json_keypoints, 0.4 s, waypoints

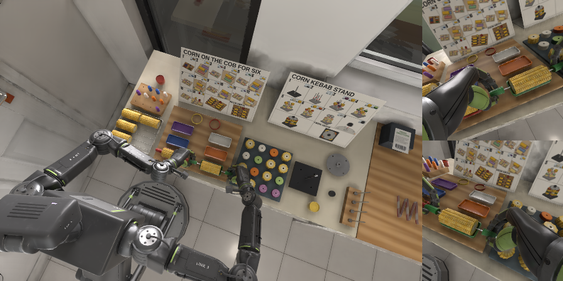R 396 -411 49, -3 47 -88, 100 8 1, 12, tips 15 33 124, 24 60 125, 6 59 125, -10 43 56, -22 42 51. L 389 -213 54, 2 -35 -94, -100 -2 -1, 12, tips 14 -34 124, 24 -62 125, 6 -59 125, -10 -42 56, -22 -41 51. Base. Camera 238 -374 1159, 25 9 -96, 34 -94 0
{"right": {"points": [399.7, -466.8, 155.5, 380.7, -412.1, 49.2, 412.3, -409.4, 49.6], "thumb": [15.0, 33.1, 123.9], "index": [23.5, 60.1, 125.0], "middle": [5.5, 59.3, 125.3], "ring": [-10.2, 42.6, 56.1], "little": [-21.9, 41.7, 50.9]}, "left": {"points": [386.1, -171.0, 166.2, 372.9, -213.0, 53.5, 404.6, -212.2, 53.9], "thumb": [13.8, -33.9, 124.1], "index": [23.6, -62.2, 124.6], "middle": [5.8, -59.1, 124.9], "ring": [-10.4, -42.5, 56.1], "little": [-21.8, -41.5, 51.2]}, "base": [0.0, 0.0, 0.000]}

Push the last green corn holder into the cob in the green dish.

{"right": {"points": [399.4, -458.9, 155.7, 385.8, -402.7, 50.1, 405.7, -401.0, 50.2], "thumb": [14.7, 44.5, 120.1], "index": [22.9, 56.2, 123.7], "middle": [6.1, 52.6, 122.8], "ring": [-10.3, 42.9, 56.1], "little": [-21.5, 41.7, 50.8]}, "left": {"points": [386.6, -174.7, 163.0, 379.2, -220.9, 52.1, 399.2, -220.6, 52.4], "thumb": [14.8, -41.1, 122.0], "index": [23.0, -58.0, 123.6], "middle": [5.6, -54.0, 122.9], "ring": [-10.6, -42.8, 55.9], "little": [-20.9, -40.4, 52.5]}, "base": [-0.2, 0.1, 0.000]}
